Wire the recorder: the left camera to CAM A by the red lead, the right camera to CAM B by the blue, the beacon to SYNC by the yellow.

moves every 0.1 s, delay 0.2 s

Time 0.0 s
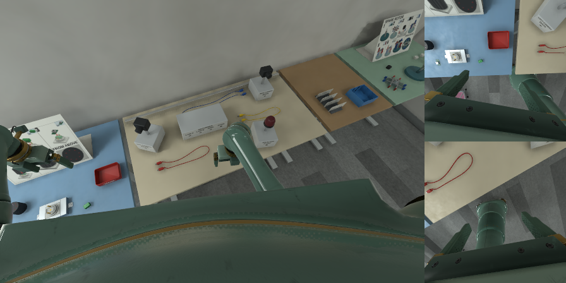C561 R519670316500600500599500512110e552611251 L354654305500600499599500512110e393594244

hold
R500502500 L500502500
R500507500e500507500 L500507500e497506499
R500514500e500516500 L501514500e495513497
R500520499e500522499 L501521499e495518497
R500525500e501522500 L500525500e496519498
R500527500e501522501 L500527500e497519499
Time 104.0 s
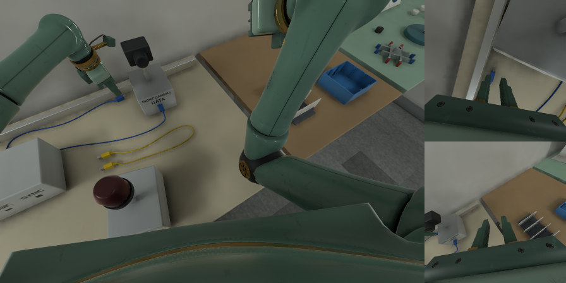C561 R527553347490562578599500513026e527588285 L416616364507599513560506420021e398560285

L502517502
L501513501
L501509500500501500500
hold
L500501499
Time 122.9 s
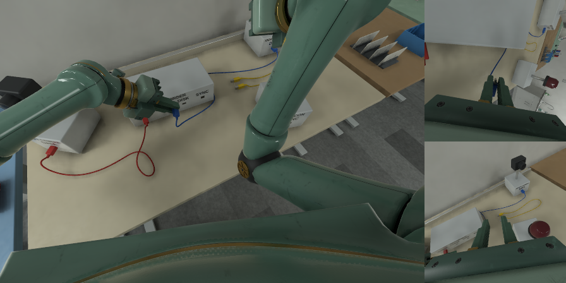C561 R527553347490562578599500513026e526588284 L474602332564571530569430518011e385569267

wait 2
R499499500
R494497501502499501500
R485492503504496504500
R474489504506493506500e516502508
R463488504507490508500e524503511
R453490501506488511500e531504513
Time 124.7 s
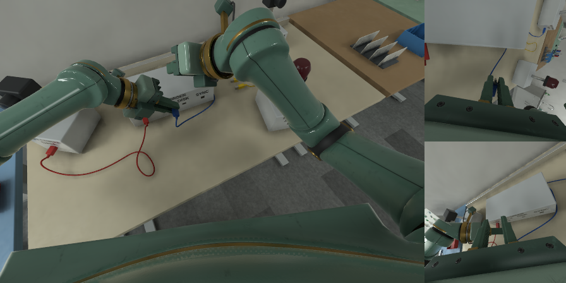C561 R478572333433558547574549546026e570586297 L474602333564571530569430518011e385569267

R509534485479502504500e529489498
R508523490484503503500e521492498
R506514494490502502500
R503506497e507498500
hold
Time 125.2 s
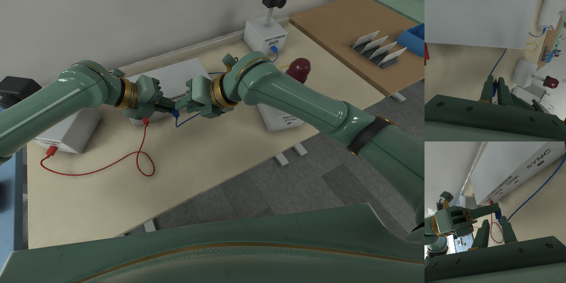C561 R480593325428565523569570520026e587581296 L474602333564571530569430518011e385569267

R500500499500500500500
hold
hold
R496502500
R492505501
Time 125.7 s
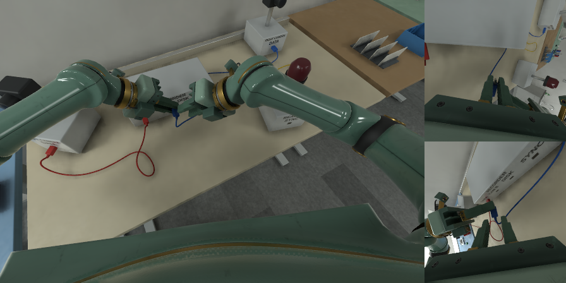C561 R481594324427565521569571517026e588580296 L474602332564571530569430518011e385569267

R490508500
R490509500
R491509500500500501500
R492508501
R491508501
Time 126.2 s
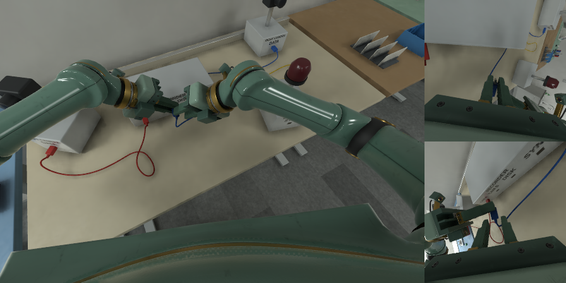C561 R477597324427565521569571517026e585582296 L474602332564571530569430518011e385569267

R490509501
R493507501
hold
hold
R501499499500500500474
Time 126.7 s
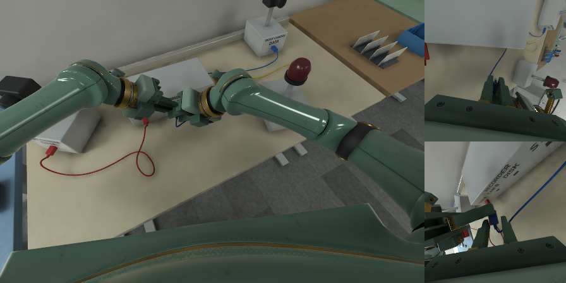C561 R473602325427565521568571517026e581585295 L474602332564571530569430518011e385569267

hold
hold
hold
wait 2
L500499500501500500515
L500499500501500500512
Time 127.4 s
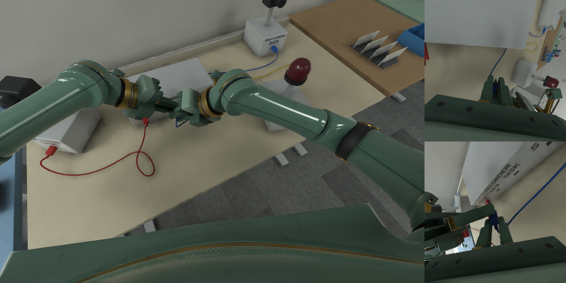C561 R473602325427565521568571517016e581585295 L474602332564571530569430518011e385569267

L500500499500500500500
hold
L499498499
L497494499
L494489499
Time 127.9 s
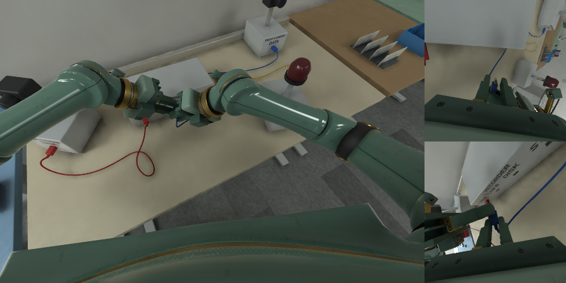C561 R473602325427565521568571517016e581585295 L474602332564571530569430517023e385569267

L490485499
R500500499500500499500 L486485497
R499501499500499497500 L481489495
R498502499500499495500 L477494495500499501500
R497504499501498492500 L474498494500499503500
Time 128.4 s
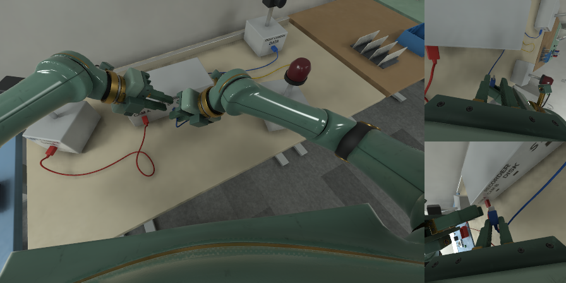C561 R473602325427566521569571517016e580585295 L468596332564571530569430517023e382565266

R496505499502497490500 L473501494500498505500
R496507499502496488500 L472504494500497506500
R497507500503496487500 L471506493501496508500
R497507500503496487500 L472507493501495509500
R497508501503497488500 L475507494500495510500
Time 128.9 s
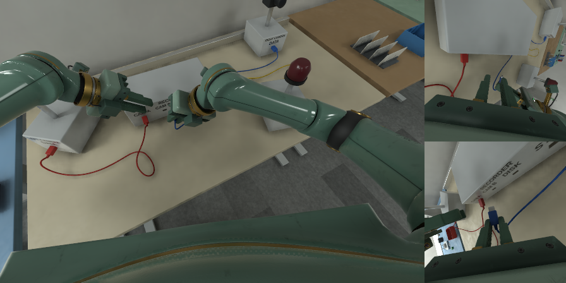C561 R471605324439577519579558522016e575581300 L454596329557575533574435520023e375560258

R496509502504497488500 L476508495500495510500
R496509503504497488500 L478509496500495510500
R496508503504497488500 L479510496500494510500
R496508503505497488500 L480510496500494511500
R496508503505497488500 L480512495499494511500
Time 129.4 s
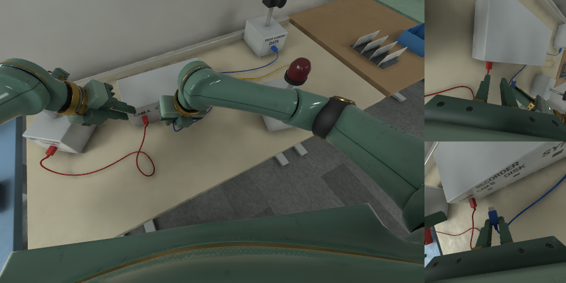C561 R469609325454586521587539530016e565576305 L442600326542583538581447526023e371557252

R496509504505497489500 L481512496499494510500
R495510506506497489500 L481513495499494510500
R495511509506497489500 L482513495500494510500
R495511510506498490500 L483513496500494509500
R496510510505498492500 L485512497499495508500
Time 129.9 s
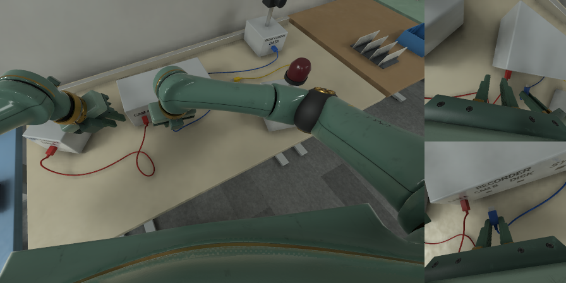C561 R467615328472592527591517537016e554572307 L431606324521589540586463536023e370556250

R497508508504498493500 L488509498499496506500
R498505506503499496500 L493506498500497504500
L497503498500499502500
R500499500501500500500 L500500499
hold
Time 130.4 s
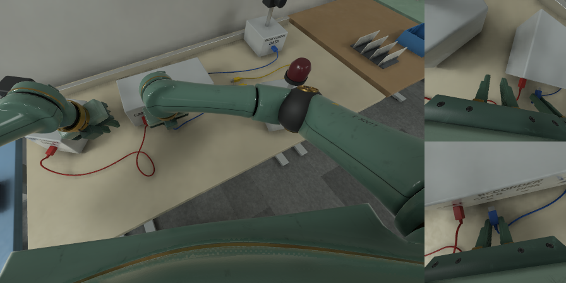C561 R465620333484593533591501541016e546571307 L424612323507591541587474543023e370557249

hold
hold
R499500502
R497501504501500500500
R496501506502501501500
R497500506
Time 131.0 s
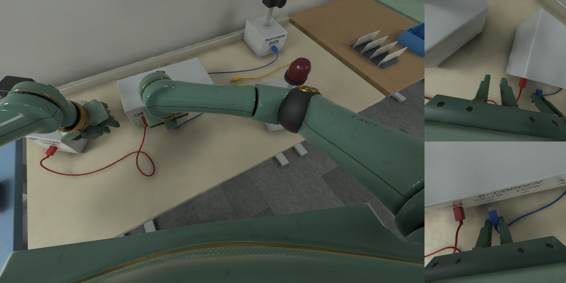C561 R465620334484593534591500541016e545571307 L424612323506591541587475543023e370557249

R499499504501500501500
hold
hold
hold
hold
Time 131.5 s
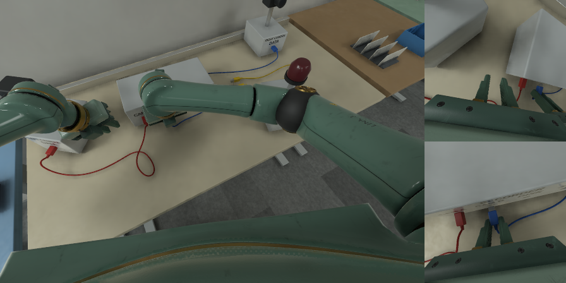C561 R463620336483592536591501541016e544571307 L424612323506591541587475543023e370557249

R500500501500500499500
R499500502
R499499503
R499499504
R499498505
R498498505
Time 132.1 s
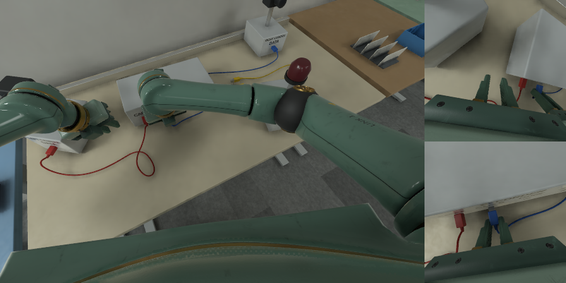C561 R463620336484592536591500541016e544570306 L424612323506591541587475543023e370557249

R498499505
R499499504
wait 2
R499499505
R498499506
R497499507
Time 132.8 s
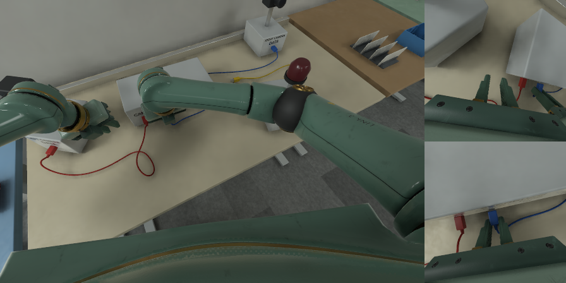C561 R463620338484592535591500541016e543570307 L424612323506591541587475543023e370557250

R497499507
R497499507
R497500508
L499501501
hold
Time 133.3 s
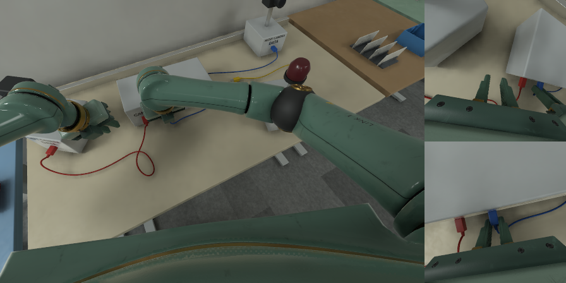C561 R462620339484592535591500541016e541570307 L424612323506591541587475543023e370557250

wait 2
R498500506
R499500503
R500500501
R501500499
hold
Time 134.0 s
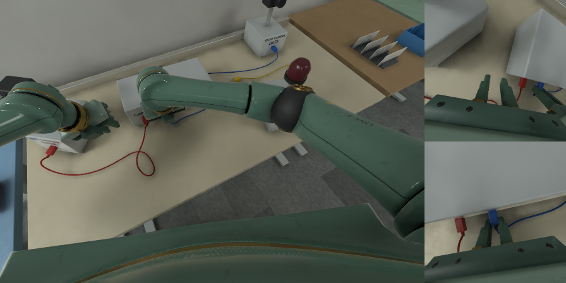C561 R462620339484592535591500541016e542570307 L424612323506591541587475543023e370557249

hold
hold
hold
R500500500500500500515
R500500500500500500510
R500499500
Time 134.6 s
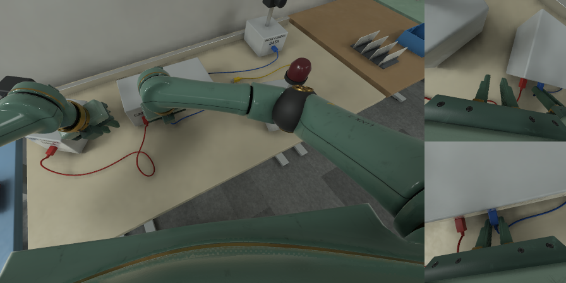C561 R462620338484592536591500541018e543570306 L424612323506591541587475543023e370557249

R500498500
R500492500
R500485500
R499476500
R500469500
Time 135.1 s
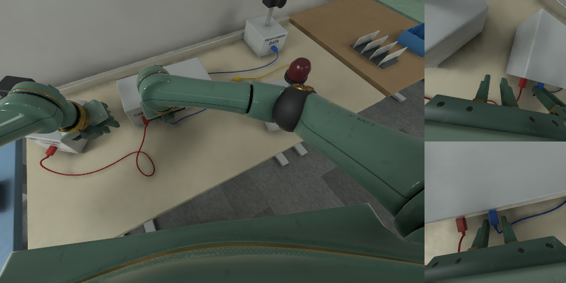C561 R462618339484592536591500541026e543569307 L424612323506591541587475543023e370557249

R506464500499498501500 L501497500500501499500
R513463502499496501500 L502495500501503498500
R519465503498493501500 L503492499501504498500
R522467504497491502500 L504490498501506497500
R523468504496490502500 L505489499501507496500
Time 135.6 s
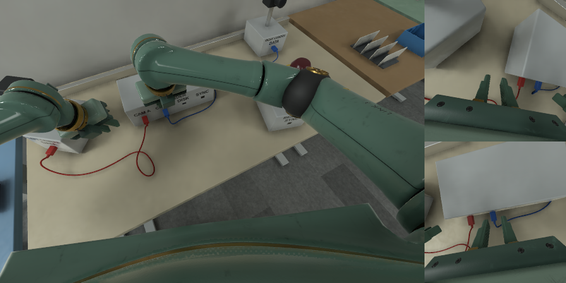C561 R466601339481592535589502545026e546563310 L425611323509591541587473540023e370556249

R525468504495490502500 L506488501501507496505
R525467503495491502500 L506488501501507496500
R524467503496491502500 L507487500501508495497
R523467503496491502500 L506487499501508495500
R523467503496491502500 L505488499500507495500
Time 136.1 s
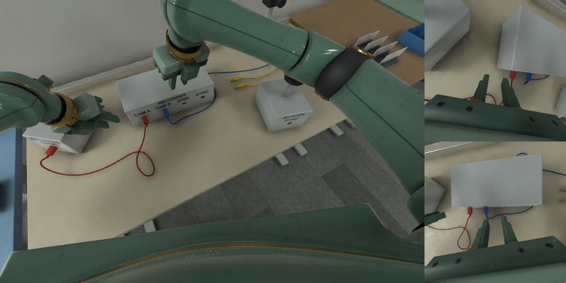C561 R478584341472593524580509559026e560555315 L427605323520589541590466529028e368554247

R525467503496491502500 L505489500500507495500
R526467503496490501500 L506488500500508495500
R525469504496491501500 L506488499501507496500
R523473504496492501500 L505488499501506496504
R518480503496494501500 L503491499500505497500
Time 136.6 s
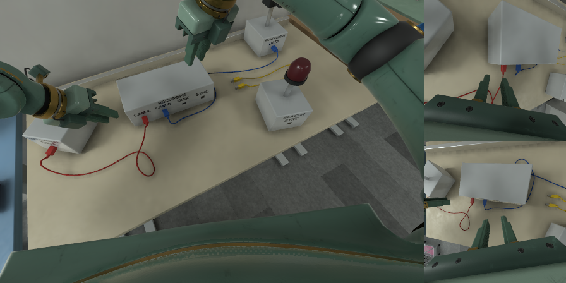C561 R491567343466593513568516571026e571546316 L430599323534586538589458516025e367551245

R513486502497495501500 L502493499500504498497
R507493501
hold
hold
L500500500
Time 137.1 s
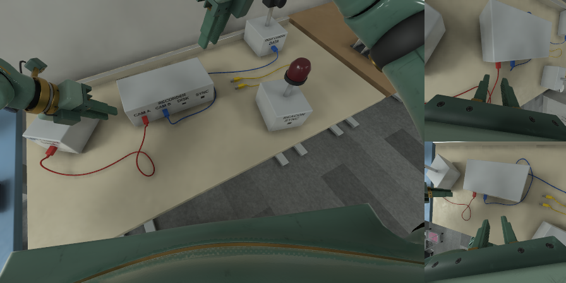C561 R498559344463593505562520576026e577540316 L432595323539585536589455510026e367550245

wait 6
R499500499
hold
hold
hold
B500498501
B502492505
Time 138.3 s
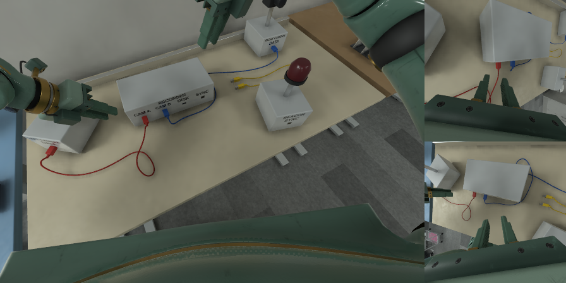C561 R497559344463593505562520576026e577540316 L432595323539585536589455510026e367550245

B504484510
B506475515
B508467519
B510459525
B511453529
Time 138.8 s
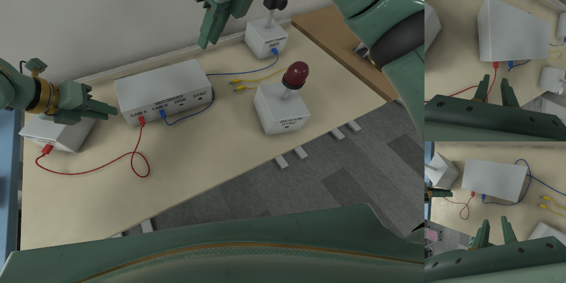C561 R497559344464593505562520576026e576540315 L432595323540585536589455510026e366550245

R501499500 B513446533
B515440536
B517436538
B518433540
B518432541
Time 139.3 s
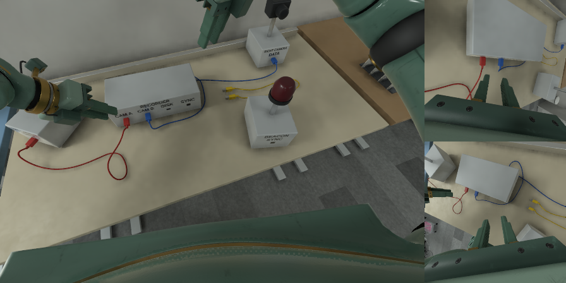C561 R497559344464593505562520576026e575540314 L432595323540585536589455510026e364550246

B518431542
B518431542
B517432541
B517433540
B516437538
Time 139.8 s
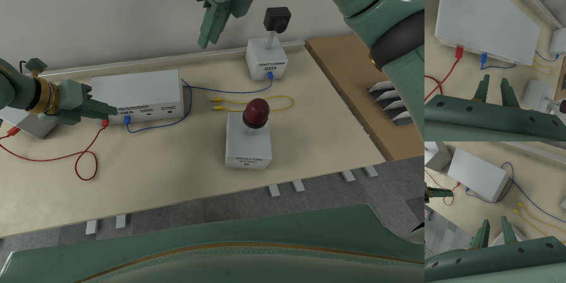C561 R497559344463593505562520576026e575540313 L432595323539585536589455510026e364550246

B515442535
B513448531
B511454528
B510461524
B508469519
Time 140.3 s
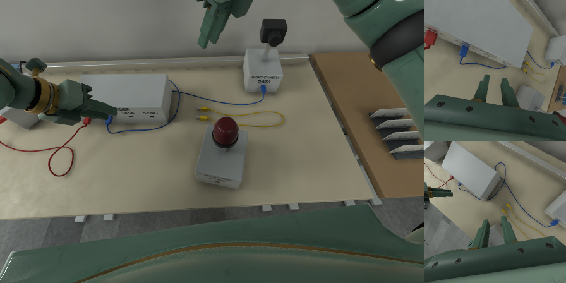C561 R497559344463593505562520576026e575540314 L432595323539585536589455510026e365550245

B505477513
B503486508
hold
hold
R498500499
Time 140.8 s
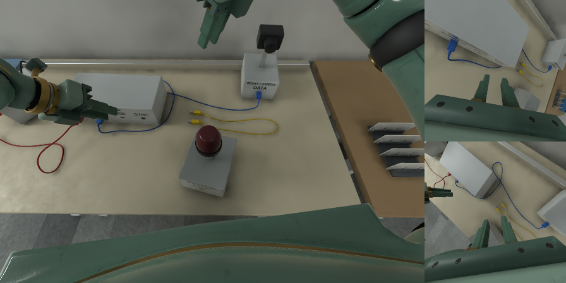C561 R497559344463593505562520576026e576540315 L432595323539585536589455510026e366550245

R498505499500498499500
R496511498500495498500
R492519497501491496500
R490525496501488495500
R489531495502486494500
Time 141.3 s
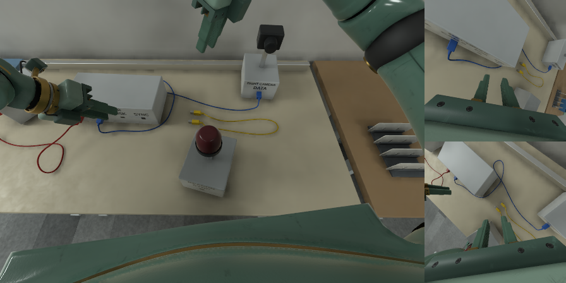C561 R496562343465594503558519579026e575541316 L432595323539585536589455510026e367550245

R489536496503485494503
R488541495503485494500e481525497
R488542494503486494500
R489543493503487494500
R490542494503488495503
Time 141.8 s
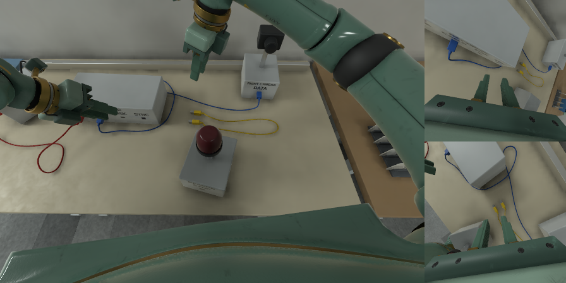C561 R490581341475597499537510592026e567551316 L432595323539585536589455510026e367550245

R490542494503488496503
R491542495503489497495e486528489
R493540495503491497500
R494536495503493498500
R495528495502495498500
